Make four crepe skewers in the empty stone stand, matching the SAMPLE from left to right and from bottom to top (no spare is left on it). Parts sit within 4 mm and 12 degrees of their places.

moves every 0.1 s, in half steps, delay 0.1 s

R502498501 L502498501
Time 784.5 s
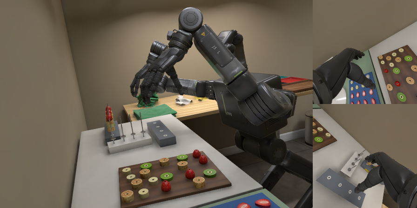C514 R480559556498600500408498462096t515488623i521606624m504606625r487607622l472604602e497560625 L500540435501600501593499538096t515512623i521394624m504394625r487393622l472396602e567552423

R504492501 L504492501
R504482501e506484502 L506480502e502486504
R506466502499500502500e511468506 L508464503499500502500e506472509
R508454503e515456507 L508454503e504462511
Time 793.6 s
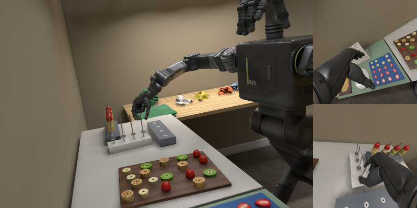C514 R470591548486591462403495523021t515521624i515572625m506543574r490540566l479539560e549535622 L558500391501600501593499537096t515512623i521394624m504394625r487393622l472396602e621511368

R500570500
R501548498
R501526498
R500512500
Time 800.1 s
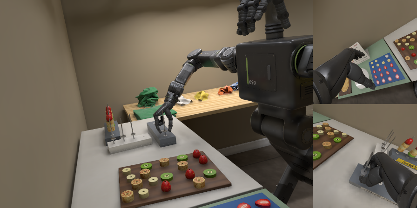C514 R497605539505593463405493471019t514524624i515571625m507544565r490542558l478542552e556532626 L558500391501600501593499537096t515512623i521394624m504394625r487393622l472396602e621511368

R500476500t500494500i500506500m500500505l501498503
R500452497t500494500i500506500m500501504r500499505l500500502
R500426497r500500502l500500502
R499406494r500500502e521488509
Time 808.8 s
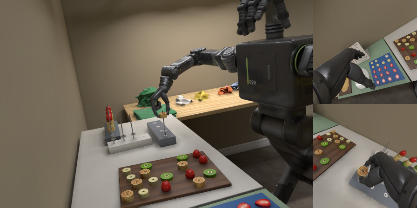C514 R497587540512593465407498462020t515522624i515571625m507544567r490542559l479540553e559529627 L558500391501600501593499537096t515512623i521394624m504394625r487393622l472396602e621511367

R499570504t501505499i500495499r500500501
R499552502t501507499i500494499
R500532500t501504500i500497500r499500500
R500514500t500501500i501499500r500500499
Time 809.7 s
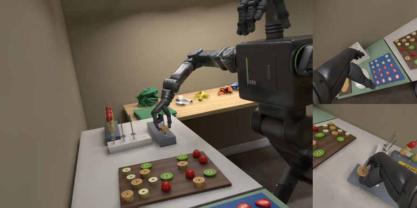C514 R497601541512593465407498462023t515520624i515573625m507544567r490542559l479540553e556531626 L558500391501600501593499537096t515512623i521394624m504394625r487393622l472396602e621511367

Rt500497500m500500504r500498503l500500502
Ri500502500m500500505r500498504
R498496499m500500505r500498503l500500502
R500476500t500499500r500500502
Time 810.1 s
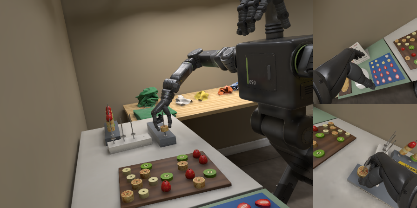C514 R497601541512593465407498462028t515517624i515577625m507544570r490540562l478540555e556531626 L558500391501600501593499537096t515512623i521394624m504394625r487393622l472396602e621511367

R501452498r500500502l500500502
R501426496r500500502
R499410489500502500500r500500502l500500502
R492420461500508500500m500500501
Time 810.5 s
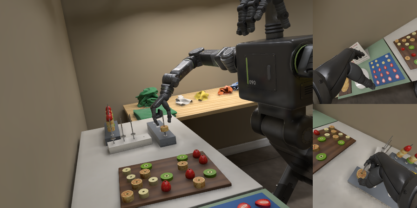C514 R497592540512593465407498463029t515516624i515577625m507544573r490540565l478540557e558529627 L558500391501600501593499537096t515512623i521394624m504394625r487393622l472396602e621511368

R485442431498516499500i500499500r500501501l501499502
R478470407498520499500t500505500i500495500m499500500r500501500l501499501
R471494403500520500500t500502500i500498500e398546439
R465512400500522500500t500504500i500496500
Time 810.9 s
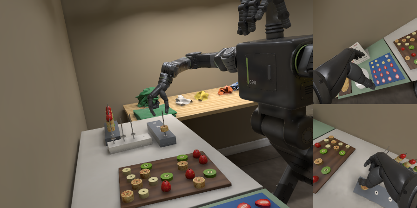C514 R494579528509593464404498472027t515517624i515575625m506544574r490540566l479539559e548535622 L558500391501600501593499537096t515512623i521394624m504394625r487393622l472396602e621511368

R460522404502522501500t500499500i500501500
R459530408500522500500
R458532413500522500500
R454536415500522500500
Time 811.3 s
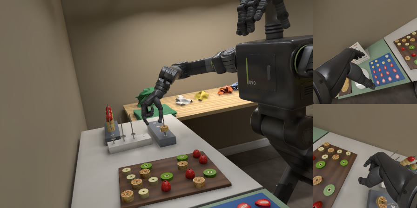C514 R487583509504593463401498485024t515519624i515574626m506544574r490540566l479539559e527545605 L557500391501600501593499537096t515512623i521394624m504394625r487393622l472396602e621511368

R452538418499520502500
R447540421500520503500
R443544429502522501500
R441546432500520500500
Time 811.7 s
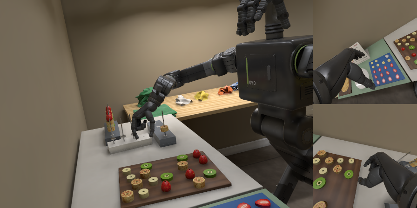C514 R474591488497593463400498503026t515518624i515575626m506544574r490540566l479539559e515553584 L557500390501600501593499537096t515512623i521394624m504394625r487393622l472396602e621511368

R442544438499520502500
R449538448499518502500
R455534460500514500500
R467524474500510500500
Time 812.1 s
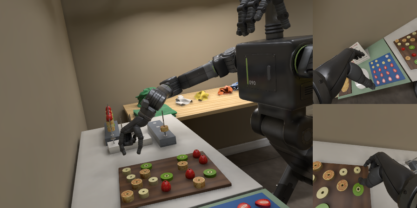C514 R462601474492593464402498517026t515518624i515575626m506544574r490540566l479539559e511559565 L557501390501600501593499537096t515512623i521394624m504394625r487393622l472396602e621511368

R478516486
R489508494499502502500
hold
hold
